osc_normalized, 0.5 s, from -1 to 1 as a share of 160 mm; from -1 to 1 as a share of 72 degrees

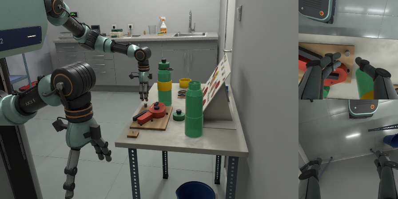R 544 -237 164, 0 0 -100, 0 100 0, 126, tips 0 -75 146, 12 74 147, -12 74 147. L 375 520 72, 0 0 -100, -17 99 0, 34, tips 0 26 146, 12 -26 146, -12 -26 147. Base. Camera 884 -638 536, -36 86 -36, 93 37 -5

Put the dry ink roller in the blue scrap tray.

[0.000, 0.000, 0.000, 0.000, 0.000, 0.000, -1.00, 0.000, 0.000, 0.000, 0.000, 0.000, 0.000, 0.000, 0.000, 0.000, -0.001, 0.004, -0.034, 0.000, 0.000, 0.000, 0.45, 0.000, 0.000, 0.000, 0.000, 0.000, 0.000, 0.000, 0.000, 0.000, 0.000, 0.000, 0.000]
